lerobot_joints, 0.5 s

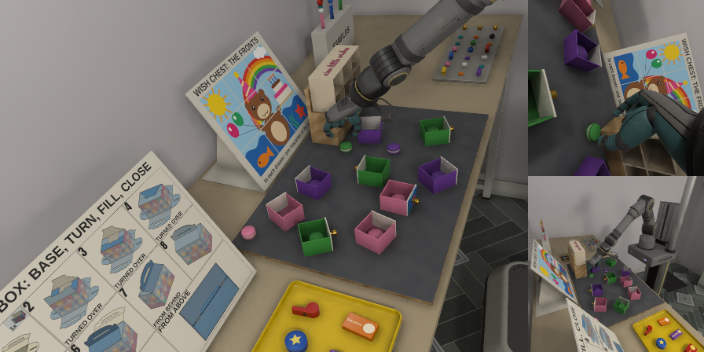R joints -29 38 -19 97 -33 11 27, 595 87 69, 9 -33 -94, 96 27 0, 26, tips 13 12 105, 13 66 105, 5 36 62. Torso joints 530. Base. Camera 311 948 677, 41 -68 -61, -91 -38 -19
{"j1.pos": -29.3, "j2.pos": 38.4, "j3.pos": -18.7, "j4.pos": 96.5, "j5.pos": -33.2, "j6.pos": 10.8, "j7.pos": 26.9, "grip.pos": 32, "thumb_x.pos": 13.0, "thumb_y.pos": 12.4, "thumb_z.pos": 104.5, "index_x.pos": 12.6, "index_y.pos": 65.9, "index_z.pos": 105.0, "middle_x.pos": 5.3, "middle_y.pos": 36.4, "middle_z.pos": 62.2, "t1.pos": 530.2, "forward.pos": 0.0, "left.pos": 0.0, "turn_left.pos": 0.0}

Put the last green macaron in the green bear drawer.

{"j1.pos": -30.2, "j2.pos": 40.3, "j3.pos": -20.5, "j4.pos": 96.5, "j5.pos": -33.4, "j6.pos": 9.2, "j7.pos": 28.2, "grip.pos": 33, "thumb_x.pos": 12.3, "thumb_y.pos": 12.7, "thumb_z.pos": 104.5, "index_x.pos": 12.7, "index_y.pos": 65.5, "index_z.pos": 105.0, "middle_x.pos": 5.3, "middle_y.pos": 36.5, "middle_z.pos": 61.8, "t1.pos": 530.2, "forward.pos": 0.0, "left.pos": 0.0, "turn_left.pos": 0.0}
